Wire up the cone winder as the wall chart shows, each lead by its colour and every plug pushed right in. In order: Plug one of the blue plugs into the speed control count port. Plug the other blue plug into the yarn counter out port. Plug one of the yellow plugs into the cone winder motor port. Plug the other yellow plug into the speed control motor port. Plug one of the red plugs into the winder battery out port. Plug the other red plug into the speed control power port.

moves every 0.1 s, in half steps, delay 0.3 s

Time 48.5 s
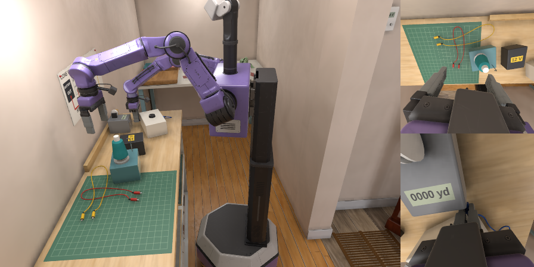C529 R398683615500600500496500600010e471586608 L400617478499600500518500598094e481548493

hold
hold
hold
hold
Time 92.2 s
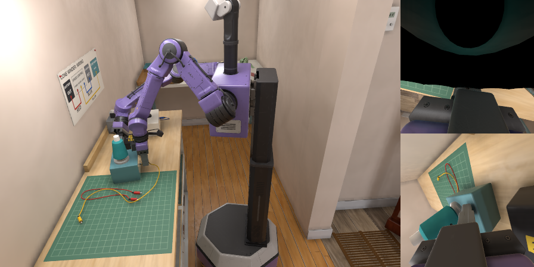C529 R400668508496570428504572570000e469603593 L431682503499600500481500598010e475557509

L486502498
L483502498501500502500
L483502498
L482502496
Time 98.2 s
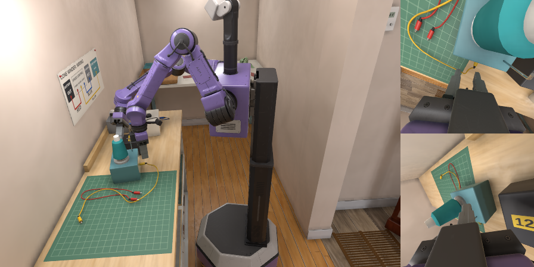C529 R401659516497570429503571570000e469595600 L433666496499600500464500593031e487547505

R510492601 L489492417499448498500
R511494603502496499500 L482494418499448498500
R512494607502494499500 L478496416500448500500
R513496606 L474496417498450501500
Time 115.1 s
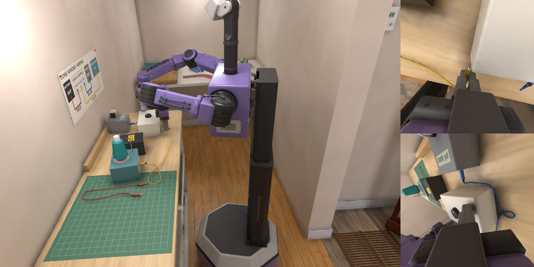C529 R408668620502570429498571570000e486600654 L447682585499600499486501599010e449598507

L487502578
L489500564
L490500543
L494500525
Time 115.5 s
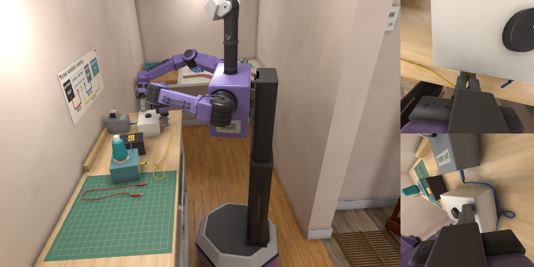C529 R408668620502570429498571570000e486600654 L445682599499600499486501599010e454603519

hold
hold
hold
hold
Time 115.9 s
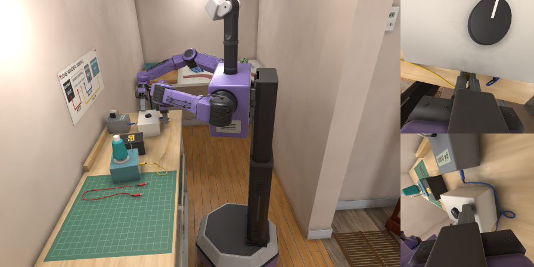C529 R408668620502570429498571570000e486600654 L444682607499600500486500599010e458606527

hold
hold
L496504501
L494504502
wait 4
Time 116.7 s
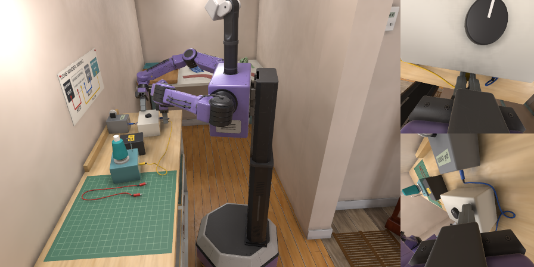C529 R408668620502570429498571570000e486600654 L444682607499600500486500599010e459606527

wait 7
L497502500
L494500499
L490500497
L489500496
L488502497
L488502497
L487502500
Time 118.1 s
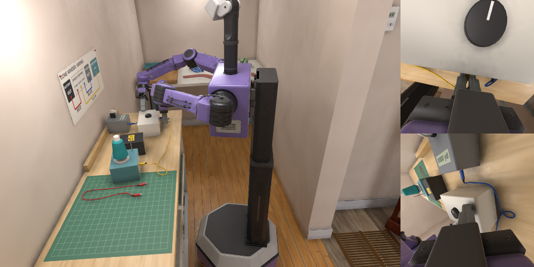C529 R408668620502570429498571570000e486600654 L443682607499600500486500599010e459607527

L486502498
L487502500
L485502497
L485502497
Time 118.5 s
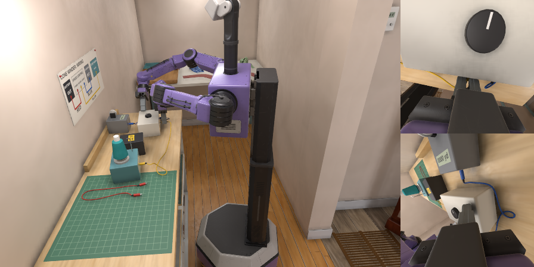C529 R408668620502570429498571570000e486600654 L441682607499600500486500599010e458607527

L483502498
L480502497
L480502497
L479502499
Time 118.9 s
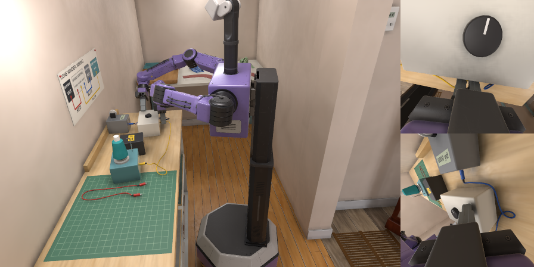C529 R408668620502570429498571570000e486600654 L440682607500600500487500599010e458607527

L479502499
hold
hold
hold
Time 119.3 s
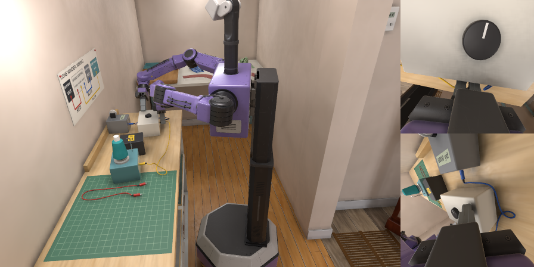C529 R408668620502570429498571570000e486600654 L440682607500600500487500599010e459608527

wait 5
L489502499
L490502500
L493502500
L494502499
L497502500
L498502501
hold
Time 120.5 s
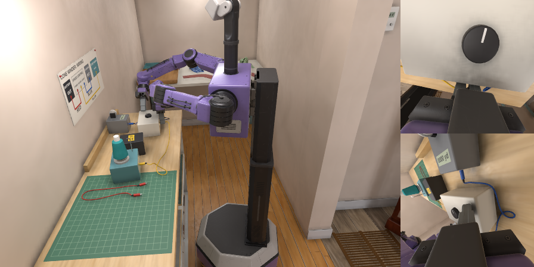C529 R408668620502570429498571570000e486600654 L439682607500600500486500599010e459608527

hold
hold
hold
hold
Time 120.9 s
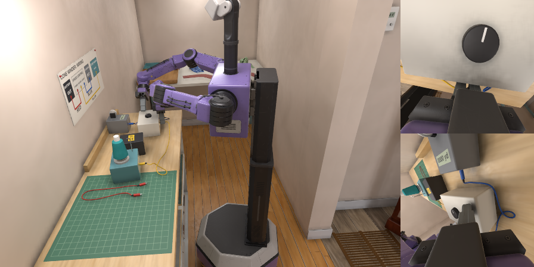C529 R408668620502570429498571570000e486600654 L439682607499600500486500599010e459607527

hold
hold
L498502501500500500520
hold
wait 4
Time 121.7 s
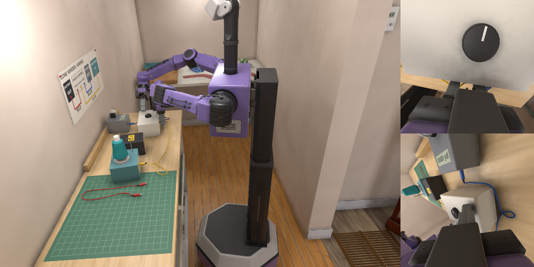C529 R408668620502570429498571570000e486600654 L439683607499600500486500599030e459607527

R501504502 L500478500e496490495
R501492504 L503454500e495478491
R500474507 L504434499500504500500e493470488
R500456507 L509426495500510500500e493462488
R502444506 L511434481500522500500
R501446502 L512446463500534500500
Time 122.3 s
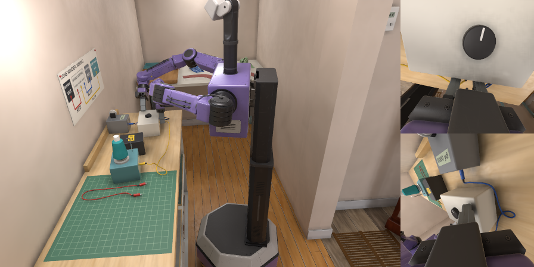C529 R408668620502570429498571570000e486600654 L439679607499600500486500599030e458606527

R500458500 L512462440500544500500
R499470498 L513472425499548498500e462474418
R499482496 L515480408499550498500e459480403
R498488491 L516484399499550498500e461486396
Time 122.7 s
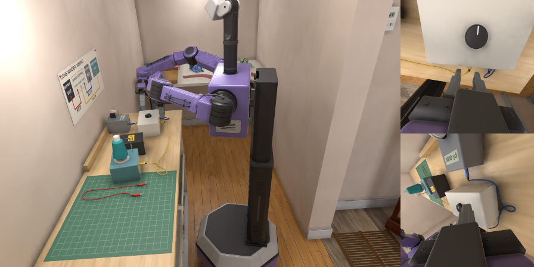C529 R409660621502571429498571571000e488596655 L441669604498600500498500600030e457600523

R498494484 L516486397499550498500e467486394
R497496477 L516488399499550498500e473492399
R495498471 L513490405499552498500e480496405
R494498466 L509492407499552498500e483504409
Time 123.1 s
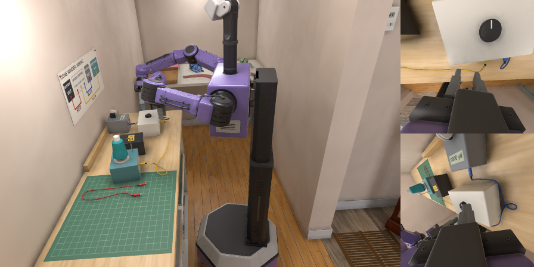C529 R408657620502571429498571571000e488595655 L443666591499600501523500597030e451596510

R494498459 L506494410499552498500e488506409
R493498455 L506496410497550500500e492508410
R493498448 L503496409497550500500e496510410
R491498446 L502496408497550500500e501510409
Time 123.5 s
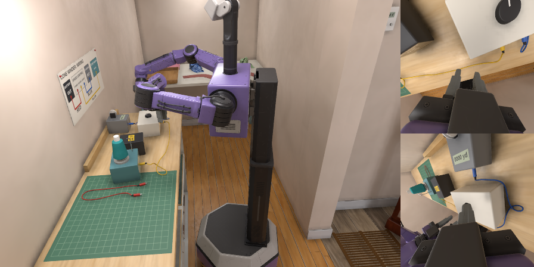C529 R408657616503571429498571571000e488594654 L445664577499600501548499588030e447595495

R491498442 L499496407499550498500e505512408
R489498440 L498496406499550498500e509514407
R490498437 L498496406499550498500e514516406
R491498436 L497496407500550500500e518520405
